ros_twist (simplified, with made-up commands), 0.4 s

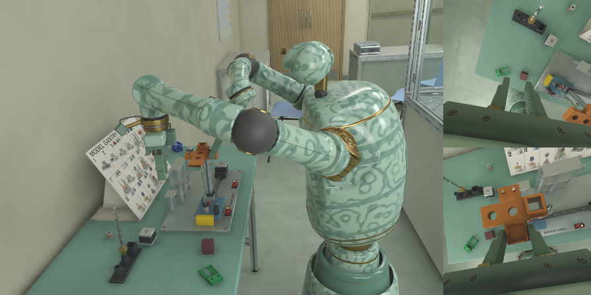R 456 83 257, 47 1 -88, 1 -100 0, 39. L 547 312 298, 1 0 -100, 18 -98 0, 28. Base. Camera 234 1140 704, 17 -91 -37, -99 -15 -8

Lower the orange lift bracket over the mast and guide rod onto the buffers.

right_twist: {linear: {x: 0.003, y: -0.066, z: -0.010}, angular: {x: 0.00, y: -0.01, z: 0.00}}
right_gripper: {position: 0.029}
left_twist: {linear: {x: 0.000, y: 0.000, z: 0.000}, angular: {x: 0.00, y: 0.00, z: 0.00}}
left_gripper: {position: 0.028}
cmd_vel: {linear: {x: 0.000, y: 0.000}, angular: {z: 0.000}}
